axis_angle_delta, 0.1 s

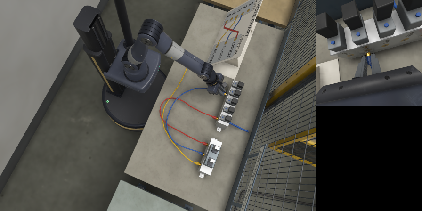R 600 24 909, 59 1 -81, 2 -100 0, 13. Base. Camera 502 -540 2292, -14 24 -96, 91 41 -3

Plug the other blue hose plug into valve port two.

position: 0.8 0.0 0.1; rotation: 0.02 -0.99 0.15 0.3; gripper: 0.0
base: 0.0 0.0 0.0
